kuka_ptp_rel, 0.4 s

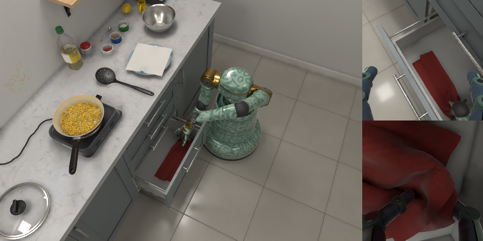R joints 22 6 8 61 2 -77 164, 301 -250 204, -26 -3 -96, -96 -11 26, 13, tips 0 -13 97, 0 11 97. L joints 144 -9 -122 78 -79 39 -36, 534 -170 685, 49 -34 -80, -57 -82 0, 83, tips 0 48 97, 0 -48 97. Torso joints 20. Camera 1258 266 2193, -47 -27 -84, -45 89 -3

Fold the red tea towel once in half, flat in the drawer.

R: PTP_REL {A1 -1.07, A2 2.54, A3 -4.49, A4 1.61, A5 3.79, A6 -1.13, A7 3.01}
R: GRIP(29.4)
R: SET_thumb({thumb_x 0.0, thumb_y -1.5, thumb_z 0.2})
R: SET_index({index_x 0.0, index_y 2.0, index_z 0.1})
